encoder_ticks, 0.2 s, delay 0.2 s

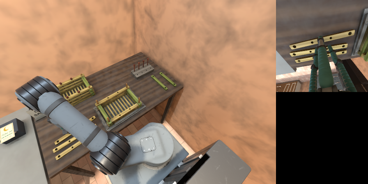R joints -67 46 57 97 -8 30 -21, 490 282 50, 0 0 -100, 56 -83 0, 47. Torso joints 857. Base. Camera -1 125 862, 48 -35 -80, -59 -80 0
1290,2571,2701,3150,1959,2390,1813,47,857,0,0,2048

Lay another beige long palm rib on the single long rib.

1293,2569,2747,3135,1969,2353,1823,47,857,0,0,2048
